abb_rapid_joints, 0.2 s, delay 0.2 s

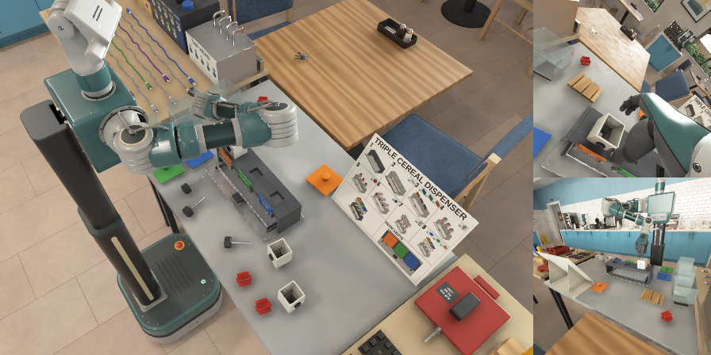R joints 92 26 -119 128 38 -81 114, 417 1 216, -1 -2 -100, 100 2 -1, 74, tips 15 2 124, 23 92 125, 6 91 125, -10 40 66, -22 39 59. Torso joints 792. Base. Camera -67 -862 1320, 34 47 -82, 81 -59 0
MoveAbsJ [91.9,25.7,-119.1,128.5,37.7,-81.0,114.1], vmax, fine, tool0;
g_MoveTo 74.4;
Set_thumb [14.9,2.1,124.2];
Set_index [23.3,91.5,125.5];
Set_middle [6.0,91.4,125.3];
Set_ring [-9.9,40.5,65.5];
Set_little [-21.7,39.5,59.0];
Set_torso [791.7];
Set_base [0.0,0.0,0.0];

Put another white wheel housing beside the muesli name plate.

MoveAbsJ [92.1,25.9,-118.5,128.7,38.3,-81.2,113.7], vmax, fine, tool0;
g_MoveTo 74.1;
Set_thumb [14.9,1.3,124.4];
Set_index [23.4,91.3,125.5];
Set_middle [6.1,91.9,125.3];
Set_ring [-9.9,40.5,65.9];
Set_little [-21.3,39.5,58.4];
Set_torso [793.7];
Set_base [-0.2,0.0,0.0];
